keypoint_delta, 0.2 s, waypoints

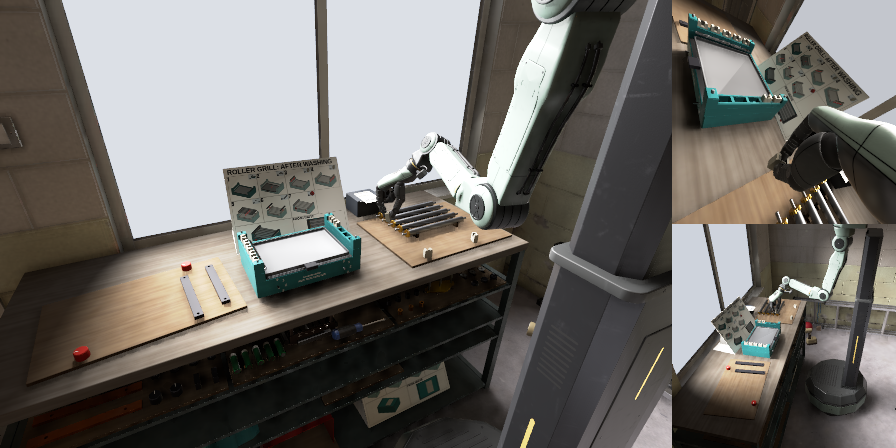R 174 494 1079, 0 100 0, -90 0 43, 0, tips 19 45 148, 22 68 149, 8 54 76, -13 52 67. Base. Camera 633, 0 44 90, 100 1 0

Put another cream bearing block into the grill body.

R473497493505500500494500498t501506498i501494498m500500500r500500500 B500500500
